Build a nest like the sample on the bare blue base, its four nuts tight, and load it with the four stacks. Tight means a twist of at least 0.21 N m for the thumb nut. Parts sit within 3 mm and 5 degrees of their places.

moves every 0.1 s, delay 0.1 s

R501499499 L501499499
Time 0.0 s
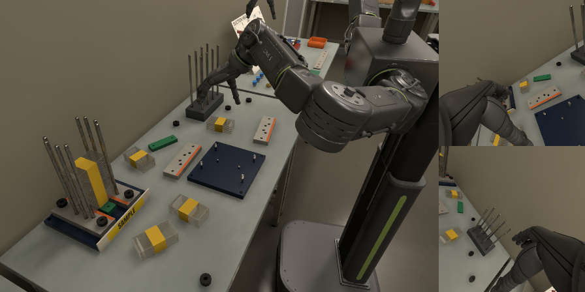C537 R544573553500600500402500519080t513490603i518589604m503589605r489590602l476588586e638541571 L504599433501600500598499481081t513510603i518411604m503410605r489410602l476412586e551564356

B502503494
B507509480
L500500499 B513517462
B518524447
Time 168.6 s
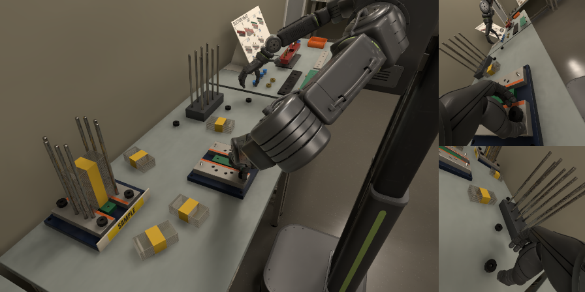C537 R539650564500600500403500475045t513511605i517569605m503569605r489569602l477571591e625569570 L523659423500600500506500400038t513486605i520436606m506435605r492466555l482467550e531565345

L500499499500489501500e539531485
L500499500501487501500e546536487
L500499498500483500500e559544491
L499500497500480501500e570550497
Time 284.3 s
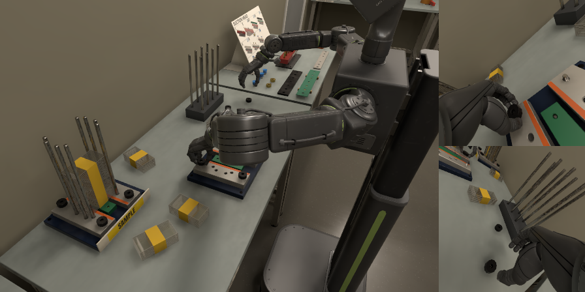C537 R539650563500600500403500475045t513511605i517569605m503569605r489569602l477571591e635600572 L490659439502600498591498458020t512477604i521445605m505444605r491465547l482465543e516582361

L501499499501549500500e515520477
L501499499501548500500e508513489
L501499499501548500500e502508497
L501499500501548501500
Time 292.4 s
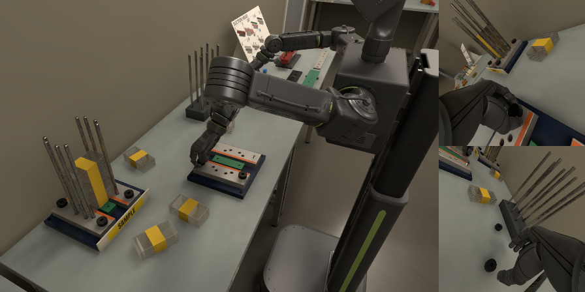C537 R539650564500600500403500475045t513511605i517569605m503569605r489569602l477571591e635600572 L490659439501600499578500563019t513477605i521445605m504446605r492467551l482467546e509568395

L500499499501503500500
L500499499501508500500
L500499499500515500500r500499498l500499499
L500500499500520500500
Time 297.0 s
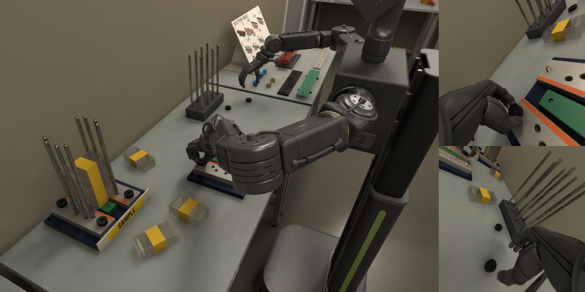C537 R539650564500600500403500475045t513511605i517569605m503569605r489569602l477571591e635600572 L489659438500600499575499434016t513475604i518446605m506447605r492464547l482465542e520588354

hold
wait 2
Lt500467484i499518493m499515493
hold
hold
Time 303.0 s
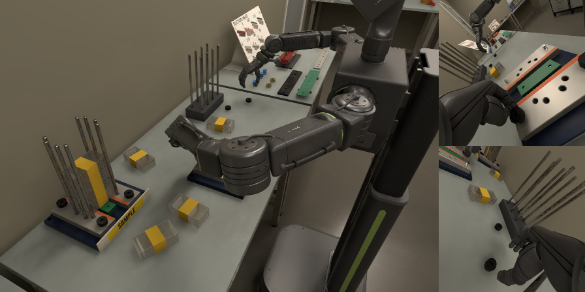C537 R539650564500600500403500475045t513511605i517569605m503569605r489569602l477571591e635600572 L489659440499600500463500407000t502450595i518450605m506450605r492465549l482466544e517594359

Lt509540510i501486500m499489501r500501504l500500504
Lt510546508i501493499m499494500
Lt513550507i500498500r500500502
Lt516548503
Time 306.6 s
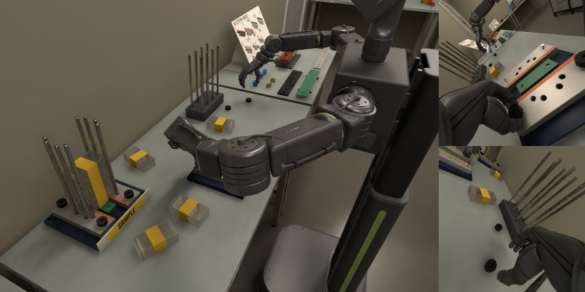C537 R539650564500600500403500475045t513511605i517569605m503569605r489569602l477571591e635600572 L488659439499600500464499407023t513479605i520443606m506444606r492466556l482467550e517593359

Lt503474490i498515495m499511495r500500497l500500498
Ll501500498
Lt503475491i498515495m500512495l501500498
Lm500512495r500500498l501500498
L501499500500501500500t503474490i497516495m500513495r500500498
L501499500500507500500t504473489r500500498l500500498
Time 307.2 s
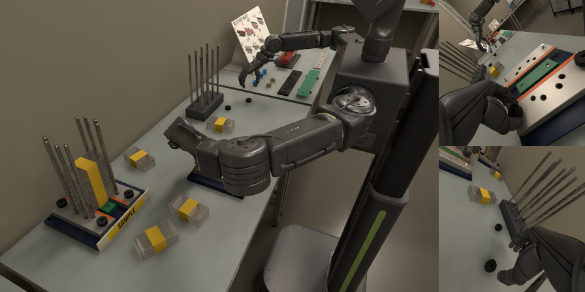C537 R539650564500600500403500475045t513511605i517569605m503569605r489569602l477571591e635600572 L488660438499600500464499407020t512477604i521444605m505445605r492466552l483467547e517593359

L501499500500514500500t504472489r500500498l500500498
L501499500500519500500t504472488r500500498
L501499500500521500500t503471488i498517494m500513494r500500498l500500498
L501499499500522500500r500499498
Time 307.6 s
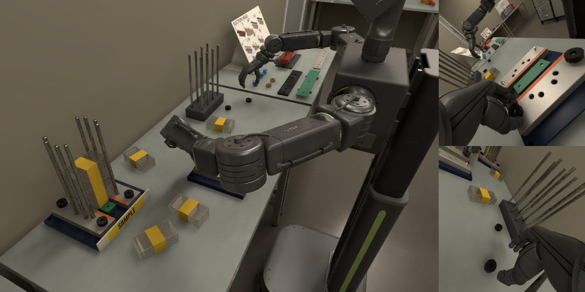C537 R539650564500600500403500475045t513511605i517569605m503569605r489569602l477571591e635600572 L488659439499600500449499414019t515477604i520444606m505446605r492466550l483467545e515594361

L502499499500522500500t500468485i498519493m500514493
L502499499500522500500t499466484i497520493l500499499e491500518
L503499499500521500500t497467484r499499499e491499518
L503499498500515500500
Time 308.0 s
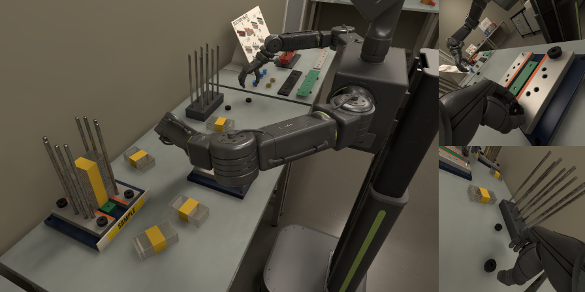C537 R539650564500600500403500475045t513511605i517569605m503569605r489569602l477571591e635600572 L488659439499600500429500430018t519476604i520444606m505447604r492465548l482466544e512595366

L503499498
Lt493467484i498520492m499512494r500499499l500499499
hold
hold
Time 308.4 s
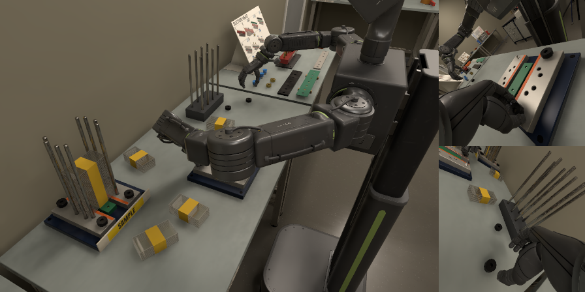C537 R539650564500600500403500475045t513511605i517569605m503569605r489569602l477571591e636601572 L488660439499600500423500437018t520476604i520444606m504448604r491464547l482465543e511595369

Lt492467484
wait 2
Lt496483494i499510497m501506497
Lt501500500i500500501m500501500
Lt500501500i500499500m500499500
Lt499501500i500499500m500498500
Lt499501500i500498500m500498500
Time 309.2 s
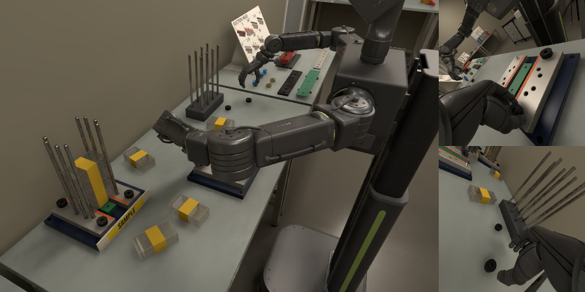C537 R539650564500600500403500475045t513511605i517569605m503569605r489569602l477571591e636601572 L488659439499600500423500437021t520478605i520442606m503447604r492464547l482465543e511595369

Lt499502500i500497500m500497500
Lt497509499i500492499m501491500r500501503l500501503
Lt495510500i500492499m502486500
Lt495507500i500495500m502490501r500502506l501502505
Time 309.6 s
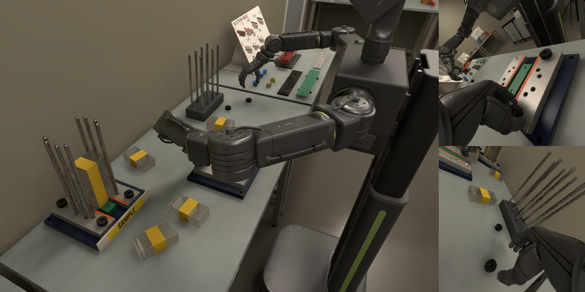C537 R539650563500600500403500475045t513511605i517569605m503569605r489569602l477571591e635601572 L489659439499600500422500437028t519481604i520439606m503442604r492464547l482465543e511595369

Lm502496500r500500504l500500503
Lt498500500r500500502
Lr500500502l500500501
Lt499500500m500501500r500501503l500500501
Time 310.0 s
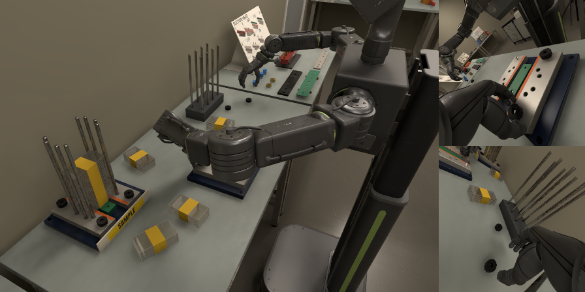C537 R539650564500600500403500475045t513511605i517569605m503569605r489569602l477571591e635601572 L488659439499600500422500437042t514488604i520434606m505433605r492466553l482466548e511595369

Ll501501502
hold
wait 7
L500500499500494500500
L500500500500487500500
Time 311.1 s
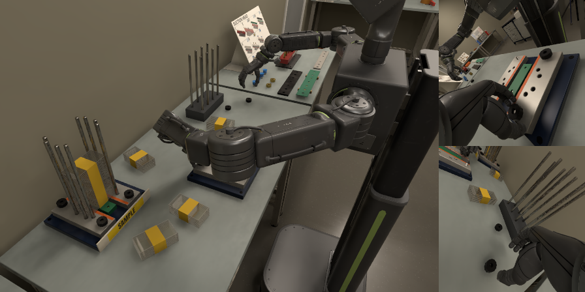C537 R539650564500600500403500475045t513511605i517569605m503569605r489569602l477571591e635601572 L488659439499600500422500437042t513488604i520434606m505434605r492467556l482467550e511595369

L501500499500478500500
L501499499500472500500
L501499499500472500500
L501499499500476500500
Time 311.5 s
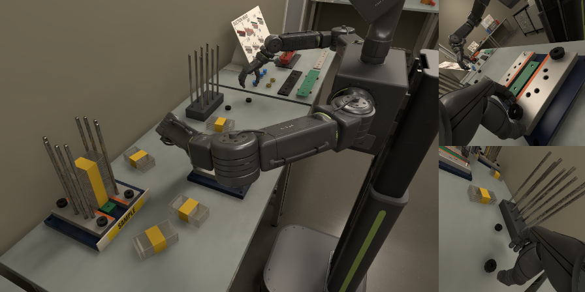C537 R539650564500600500403500475045t513511605i517569605m503569605r489569602l477571591e635601572 L488660439499600500438499422042t513488604i520434606m505434605r492467556l482467550e513595365

L500500499500481500500e506496489
L500500499501485500500e505495491
L500499499501490501500e503496495
hold
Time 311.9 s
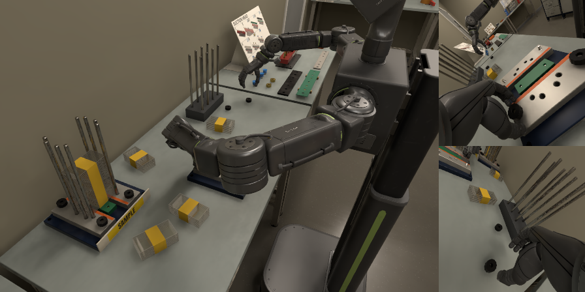C537 R539650564500600500403500475045t513511605i517569605m503569605r489569602l477571591e635600572 L488660439499600499460499409042t513488604i520434606m505434605r492467556l482467550e516594360

L501499499
L501500500500500500500
hold
Lt500497500i500504500m500502501
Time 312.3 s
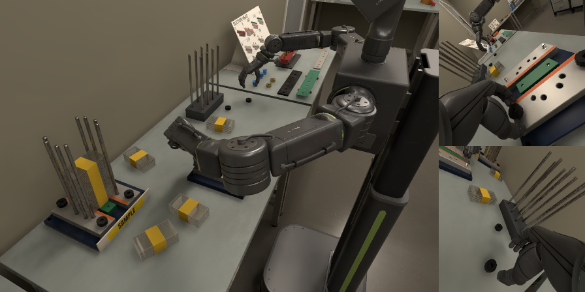C537 R539650563500600500403500475045t513511605i517569605m503569605r489569602l477571591e635600572 L488659439499600500464499407042t513488604i520434606m505434605r492467556l482467550e517593359

L501499499t500495500i500506500m500504501
Li500506499m500505500
Lt500496500i500507500m500506500
Lt500496500i500506500m500506500
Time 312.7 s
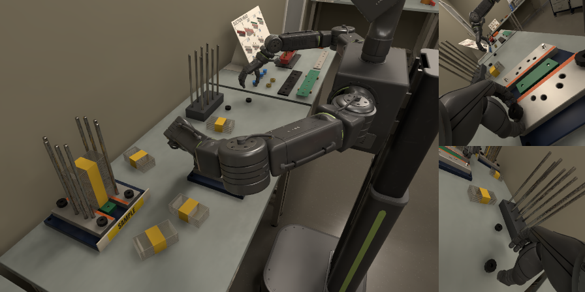C537 R539650564500600500403500475045t513511605i517569605m503569605r489569602l477571591e635600572 L488660439499600500464499407034t513484604i520439606m505437606r492467556l482467550e516593359

Lt500496500i500505500m500505500
Lt500496500i500501500m500506500
Lt500496500m500506500
Lt499495500m500503500
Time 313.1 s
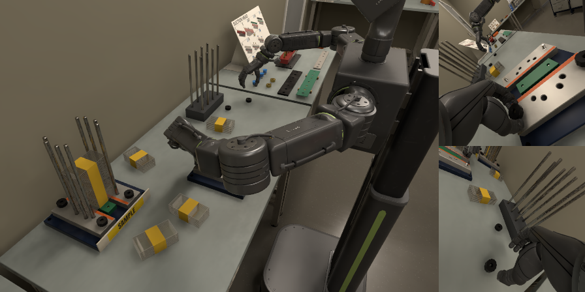C537 R539650564500600500403500475045t513511605i517569605m503569605r489569602l477571591e635600572 L488659439499600500464499407024t513480605i520443606m505444606r492467556l482467550e516593359

Lt500493498i499506498m500504498
Lt502480494i498513496m500510495r500500498l500500499
Lt504469487i497518494m499516492l500500498
Lt504467485i497519493m499517491r500500497
Li497520493m499517492l501500498
Lr500500498l501500498
Lr500500498
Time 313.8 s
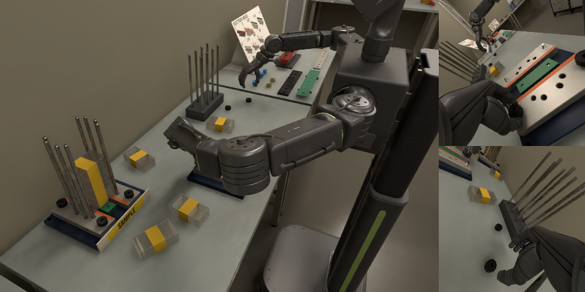C537 R539650564500600500403500475045t513511605i517569605m503569605r489569602l477571591e635600572 L488660439499600500464499407019t513477604i520444605m504446605r492467553l483467547e516593359

Lr500500498l500500498
hold
L501499499500501500500r500500498l500500498
L501499499500507500500
L501500500500514500500
L501500500500519500500r500499498l500499499
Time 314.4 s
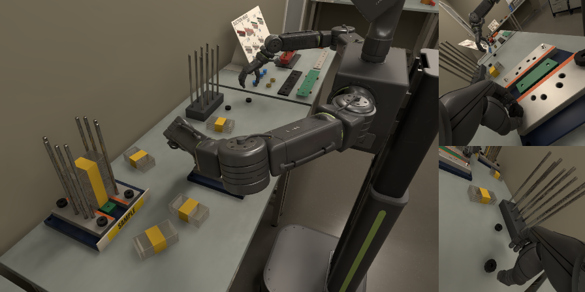C537 R539650564500600500403500475045t513511605i517569605m503569605r489569602l477571591e635600572 L488660439499600500462499408019t513477604i520444606m504447605r492467550l482467544e516593359

L501499499500521500500
L502499499500522500500
L501499499500522500500
L502499499500522500500t498468485m500514493r499499499l500499499
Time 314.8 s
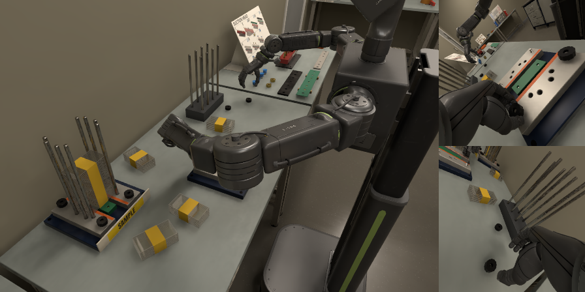C537 R539650564500600500403500475045t513511605i517569605m503569605r489569602l477571591e635600572 L488660439499600500441499419019t517477604i519443606m504448605r492466548l482466543e514595364

L502500499500521500500
L502499499500515500500
Lt494468485i499522492m501512494r500499500
hold
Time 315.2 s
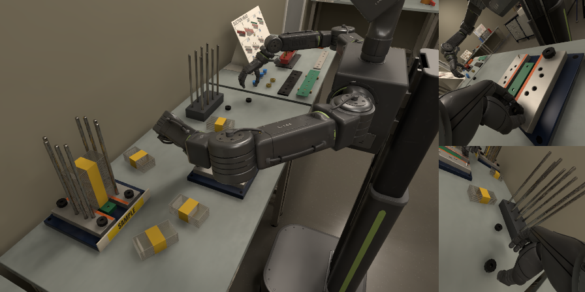C537 R539650564500600500403500475045t513511605i517569605m503569605r489569602l477571591e635600572 L488660439499600500424500435017t519476604i519443606m503449604r491465547l482465542e511596369

hold
Lt492468485i495520492r500499500
hold
hold
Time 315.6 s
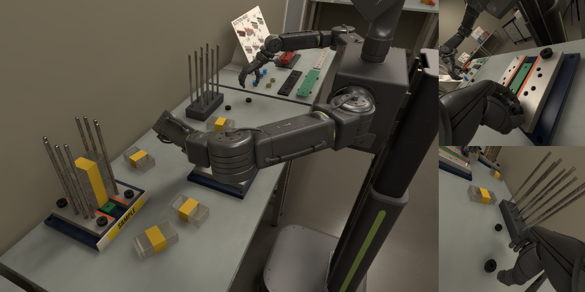C537 R539650563500600500403500475045t513511605i517569605m503569605r489569602l477571591e635600572 L488660439499600500423500437016t518476604i524445606m502449604r492464547l482465542e511596369

L501499500500509501500t492469485m502513493e496496509
L501499500500515501500e493493515
L501499500500514500500
L501499500500508500500t490469485
